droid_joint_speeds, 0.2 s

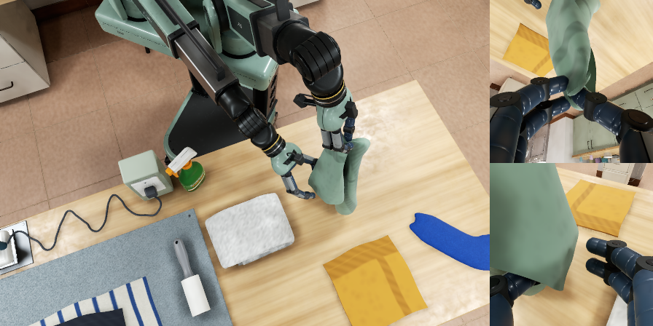R joints -60 87 167 25 -34 60, 386 540 1055, 19 82 -55, 97 -23 0, 29, tips 0 -23 145, 12 23 146, -12 22 146. L joints 45 126 73 -17 -105 -59, 339 559 1287, 3 43 -90, -99 11 2, 1, tips 0 9 144, 12 -10 146, -12 -8 145. Torso joints 707. Camera 700 507 2008, -30 -16 -94, -41 91 -2

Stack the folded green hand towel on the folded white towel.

[-0.01, 0.00, -0.004, -0.02, 0.00, 0.02, 0.83, 0.000, 0.010, 0.002, 0.000, -0.009, 0.002, 0.000, -0.007, 0.002, 0.00, 0.00, 0.000, 0.00, 0.00, 0.00, 1.00, 0.000, 0.000, 0.000, 0.000, 0.000, 0.000, 0.000, 0.000, 0.000, 0.000]
